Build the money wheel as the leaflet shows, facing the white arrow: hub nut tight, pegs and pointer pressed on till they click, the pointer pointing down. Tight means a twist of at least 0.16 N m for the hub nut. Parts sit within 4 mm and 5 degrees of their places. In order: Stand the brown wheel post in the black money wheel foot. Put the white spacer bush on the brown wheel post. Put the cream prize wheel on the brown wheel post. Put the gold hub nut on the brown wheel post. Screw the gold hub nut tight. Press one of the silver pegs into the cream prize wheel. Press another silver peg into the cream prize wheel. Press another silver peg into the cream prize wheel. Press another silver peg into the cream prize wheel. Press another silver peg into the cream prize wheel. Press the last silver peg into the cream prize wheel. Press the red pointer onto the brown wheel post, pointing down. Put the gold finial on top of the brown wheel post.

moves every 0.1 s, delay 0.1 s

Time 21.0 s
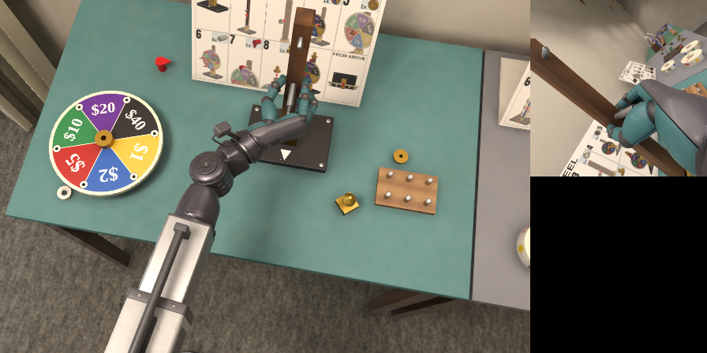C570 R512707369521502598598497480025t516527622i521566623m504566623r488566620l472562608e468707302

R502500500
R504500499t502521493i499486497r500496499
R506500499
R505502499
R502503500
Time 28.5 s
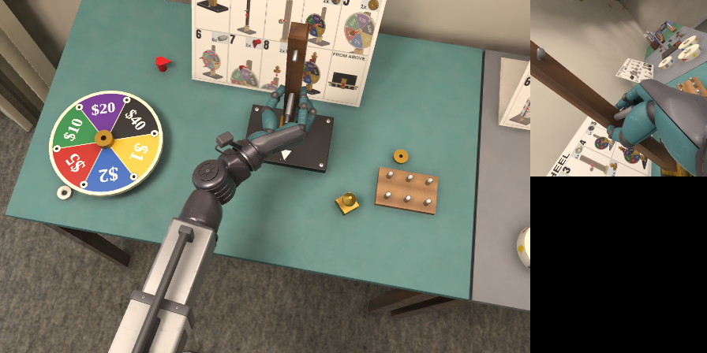C570 R512716369520501598598498480025t514526622i522566623m504566623r487566620l472562608e469715302

R501505501
R500505500
R500505500
R500505500t501520493
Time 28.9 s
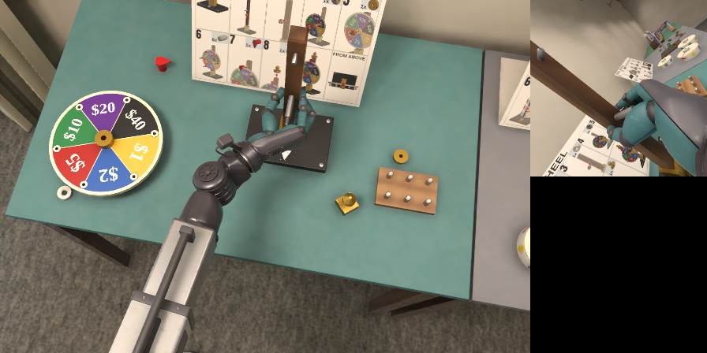C570 R512719369520501598598498480025t514526622i522566623m504566623r487566620l472562608e469717302

R501506500
R501506500
R500505500
R500505500
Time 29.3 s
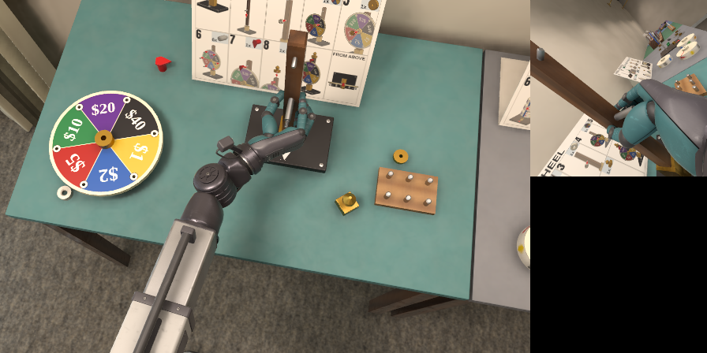C570 R512721369520501598598498480025t514526622i522565623m504566623r487566620l472562608e469719302

R501505500t502521493i499488497
R501505500
R501504500
R501503500
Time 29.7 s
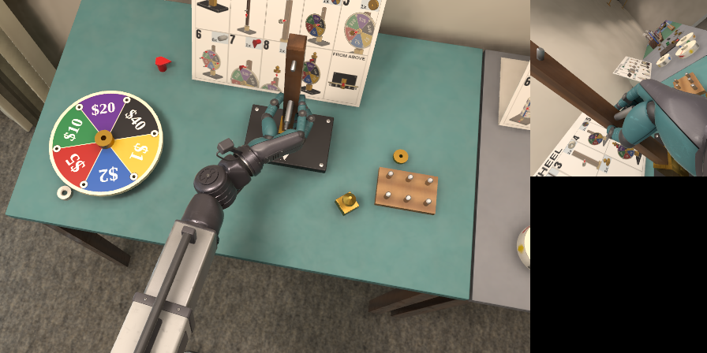C570 R512724369520501598598498480025t515526622i522565623m504566623r487566620l472562608e469721302

hold
hold
R501500501
hold
hold
R500500500
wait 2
Rt500511497i499494499m500498499r500498499
Rt501500500i500501500m500499500r500499500
Rt500499500m500501500r500501500l500501500
R500500498
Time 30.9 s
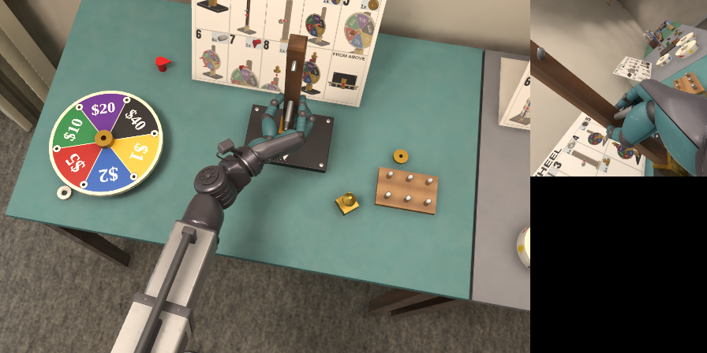C570 R512724369520501598598498480027t515525622i522566623m504567623r487566620l472562608e469721302

R499499490t500500499i500501500m500501500r500501500l500502500
R498499481t500499500m500501500r500502500l500502500
R496500471t500496500i500505500m500505500r500505500l500507500
R494502464t500493500i500509500m500508500r500509500l501507500
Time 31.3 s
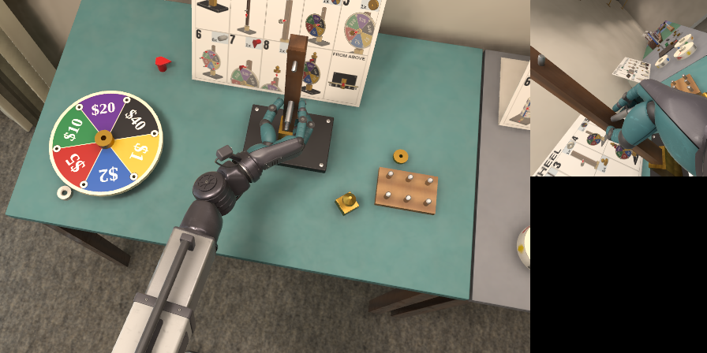C570 R512723364520501598598498480029t515524622i522568623m504568623r487568620l472564608e468721297

R493502462t500491500i499511500m500511500r500510500l500513499
R493501465t500495500r500508500l501510499
R495500472l500508499
R497500479l500505499
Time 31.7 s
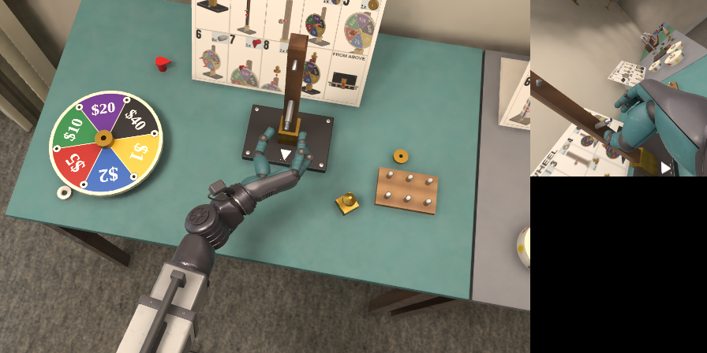C570 R509724348520501598598498480049t515515622i521579623m504579623r487578620l473577607e465720281

R499501489
hold
hold
hold
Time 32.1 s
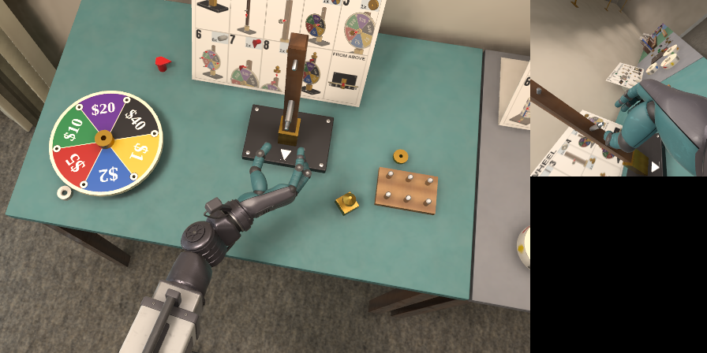C570 R508724342520501598598498480050t515515622i521580623m504580623r487580620l473582606e464720276

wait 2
Rt500499500i500502500
Rt500494501i501507500m500504501r500496499l500499500
Rt500485501i502515498m501512501r500481493l501487501
Rt500479500i502519496m502520500r502465480l505467493
